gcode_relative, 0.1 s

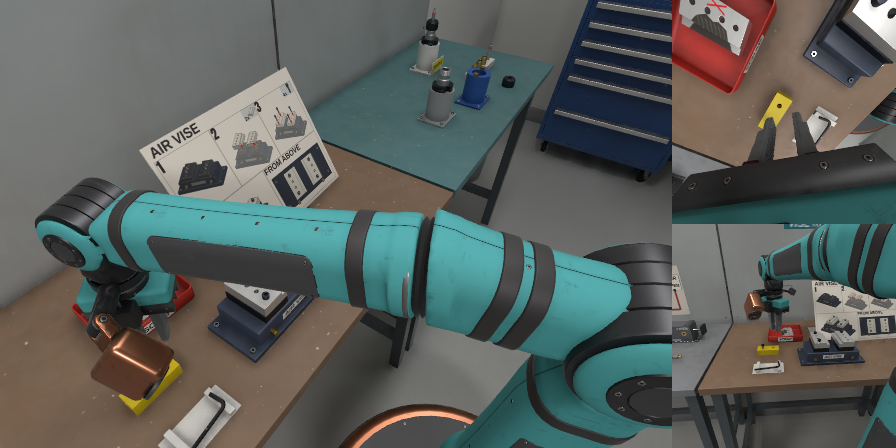R 540 27 979, 0 0 -100, -88 -48 0, 24. Camera 165 256 1525, 25 -69 -68, -94 -34 0

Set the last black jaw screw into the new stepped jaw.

G91 G1 X4.1 Y11.4 Z-5.8 A0.0 B0.1 C10.6 S24.5
